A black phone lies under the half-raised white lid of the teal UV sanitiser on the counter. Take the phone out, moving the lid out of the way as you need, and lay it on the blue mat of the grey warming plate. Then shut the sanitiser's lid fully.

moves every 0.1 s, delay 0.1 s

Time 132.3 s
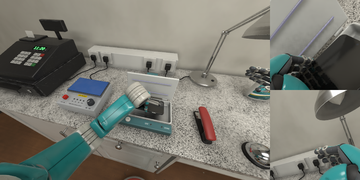C545 R577537296412515544543487590063t510492581i514569582m503570583r492570580l481569568e582565224 L514587316514599498476501403064t510509581i514429582m502429581r492429580l482434569e463575272

L465481508
L459479509
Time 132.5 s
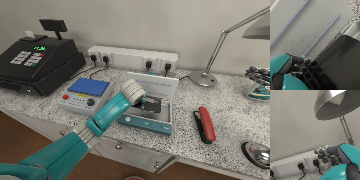C545 R577537296412515544543487590063t510492581i514569582m503570583r492570580l481569568e582565224 L508584317514599498476501403064t510509581i514429582m502429581r492429580l482434569e458574273

L455480511
L454483513
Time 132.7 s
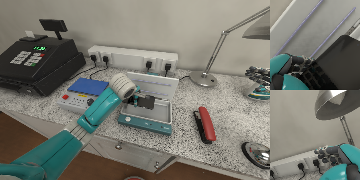C545 R577537296412515544543487590063t510492581i514569582m503570583r492570580l481569568e582565224 L500580320514599498476501403064t510509581i514429582m502429581r492429580l482434569e452572273

L453488515
L452492517
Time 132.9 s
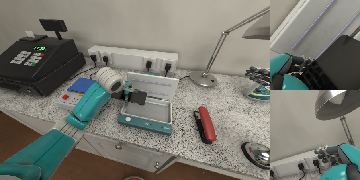C545 R577537296412515544543487590063t510492581i514569582m503570583r492570580l481569568e582565224 L490577323514599498476501403064t510509581i514429582m502429581r492429580l482434569e447570273

L451496519
L450499520
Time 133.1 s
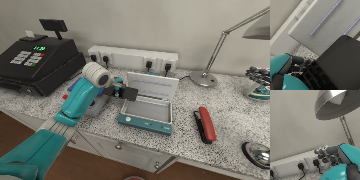C545 R577537296412515544543487590063t510492581i514569582m503570583r492570580l481569568e582565224 L480576327514599498476501403064t510509581i514429582m502429581r492429580l482434569e442567272

L450501520
L451501519500499500500
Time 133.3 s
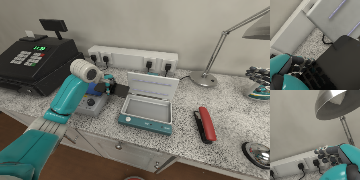C545 R577537296412515544543487590063t510492581i514569582m503570583r492570580l481569568e582565224 L470576331514599498476501403064t510509581i514429582m502429581r492429580l482434569e438565272

L452500519
L452500519
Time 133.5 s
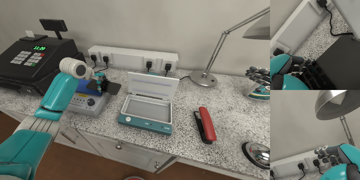C545 R577537296412515544543487590063t510492581i514569582m503570583r492570580l481569568e582565224 L460576335514599498476501403064t510509581i514430582m502429581r492429580l482434569e435562272

L455503518
L461507515
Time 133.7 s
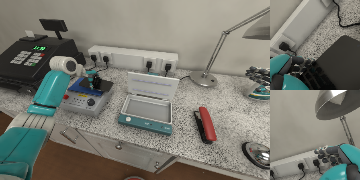C545 R577537296412515544543487590063t510492581i514569582m503570583r492570580l481569568e582565224 L449577340514599498476501403064t510509581i514430582m502429581r492429580l482434569e435559274

L474513510
L486517504
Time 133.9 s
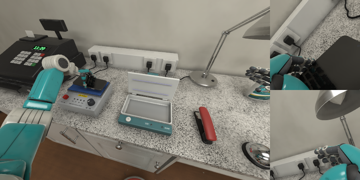C545 R577537296412515544543487590063t510492581i514569582m503570583r492570580l481569568e583565224 L442579343514599498477501403064t510509581i514430582m502429581r492429580l482434569e435557276

L495516500
L499512498
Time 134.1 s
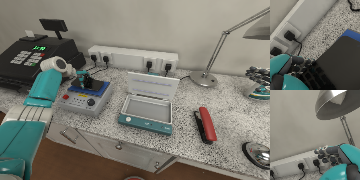C545 R577537296412515544543487590063t510492581i514569582m503570583r492570580l481569568e583565224 L440583344514599498477501403064t510509581i514430582m502429581r492429580l482434569e436557276

hold
L501503498t500489502i500510503m500501500r500502501
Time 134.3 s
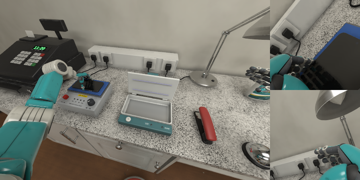C545 R577537296412515544543487590063t510492581i514569582m503570583r492570580l481569568e582565224 L439584344514599498477502403064t510509581i514429581m502429581r492429580l482434569e435558276

Lt500497501i500503501m500501500r500501500
Lt500501500i500499500m500499500r500499499l500499499
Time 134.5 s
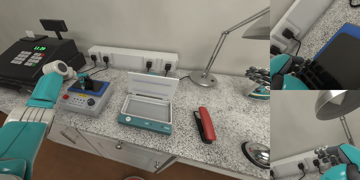C545 R577537297412515544543487590063t510492581i514569582m503570583r492570580l481569568e582565225 L439584345514599499477502403064t509509581i514428581m502428581r492429580l482434569e436558276

Lt500503499i500497498m500496498r500497498l500497498
L500503498t500504498i500495497m500494497r500495497l500495497
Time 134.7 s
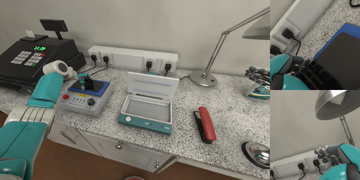C545 R578537297412515544543487590063t510492581i514569582m503570583r492570580l481569568e582565225 L439584345514599499477502403064t509512580i514427581m502428580r492428579l482433568e436558276

Lt500509495i500490493m500488493r500493496l500492494
L500501498t500508495i500489492m500489493
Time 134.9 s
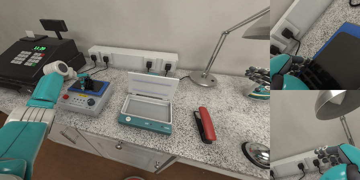C545 R578537297412515544543488590063t510492581i514569582m503570583r492570580l481569568e582565224 L439585344514599498477501403064t510515578i514424579m502422577r492424577l482429566e436558276

Lt498505495i500493494m500494496l500495496
Lt500500499i500499498m500503502
